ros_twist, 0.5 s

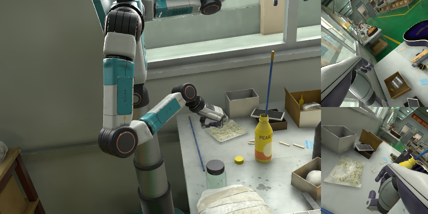R 300 -89 100, 1 14 -99, 100 -3 1, 12, tips 17 26 104, 18 69 106, 6 36 87, -9 31 78, -18 32 70. L 634 32 534, 0 0 -100, -100 0 0, 93, tips 15 10 122, 21 -103 119, 4 -105 123, -13 -106 119, -28 -102 98. Camera 145 -1129 751, -4 89 -45, 99 -2 -14

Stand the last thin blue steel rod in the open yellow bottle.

right_twist: {linear: {x: -0.094, y: 0.131, z: -0.114}, angular: {x: -0.47, y: 0.01, z: 0.10}}
right_gripper: {position: 0.012}
right_thumb: {thumb_x: 0.000, thumb_y: 0.000, thumb_z: 0.000}
right_index: {index_x: 0.000, index_y: 0.000, index_z: 0.000}
right_middle: {middle_x: 0.000, middle_y: 0.000, middle_z: 0.000}
right_ring: {ring_x: 0.000, ring_y: 0.000, ring_z: 0.000}
right_little: {little_x: 0.000, little_y: 0.000, little_z: 0.000}
left_twist: {linear: {x: 0.000, y: 0.000, z: 0.000}, angular: {x: 0.00, y: 0.00, z: 0.00}}
left_gripper: {position: 0.093}
left_thumb: {thumb_x: 0.000, thumb_y: 0.000, thumb_z: 0.000}
left_index: {index_x: 0.000, index_y: 0.000, index_z: 0.000}
left_middle: {middle_x: 0.000, middle_y: 0.000, middle_z: 0.000}
left_ring: {ring_x: 0.000, ring_y: 0.000, ring_z: 0.000}
left_little: {little_x: 0.000, little_y: 0.000, little_z: 0.000}
